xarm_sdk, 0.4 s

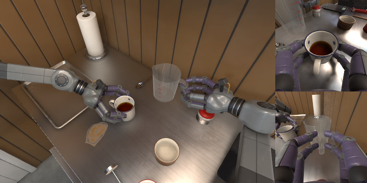R 806 -116 1013, 5 96 -28, 100 -5 0, 17, tips 22 -19 175, 22 18 175, -22 19 175, -22 -17 175. L 594 43 943, 43 -75 -50, -86 -50 0, 71, tips 22 45 175, 22 -45 175, -22 -45 175, -22 45 175. Camera 365 -278 1517, 45 45 -77, 68 -73 -4
right.set_servo_cartesian([806.2, -116.4, 1012.9, 179.5, -74.0, 87.5])
right.set_gripper_position(96)
right.move_thumb(22.1, -18.7, 175.2)
right.move_index(22.1, 17.5, 175.0)
right.move_middle(-22.1, 19.4, 174.5)
right.move_ring(-22.1, -16.9, 174.9)
left.set_servo_cartesian([594.1, 42.6, 943.5, 179.9, -59.7, -59.8])
left.set_gripper_position(399)
left.move_thumb(22.2, 45.1, 175.2)
left.move_index(22.1, -45.0, 175.5)
left.move_middle(-22.1, -45.0, 175.4)
left.move_ring(-22.1, 45.3, 175.4)

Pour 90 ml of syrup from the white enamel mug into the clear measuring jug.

right.set_servo_cartesian([806.3, -116.4, 1013.1, 179.3, -74.0, 87.7])
right.set_gripper_position(12)
right.move_thumb(22.1, -7.4, 170.8)
right.move_index(22.1, 0.4, 167.8)
right.move_middle(-22.1, 4.4, 169.3)
right.move_ring(-22.1, -0.8, 168.5)
left.set_servo_cartesian([594.9, 42.1, 957.4, 180.0, -59.9, -59.8])
left.set_gripper_position(305)
left.move_thumb(22.1, 22.9, 170.4)
left.move_index(22.1, -10.5, 166.6)
left.move_middle(-22.1, -10.5, 166.5)
left.move_ring(-22.1, 10.2, 166.6)
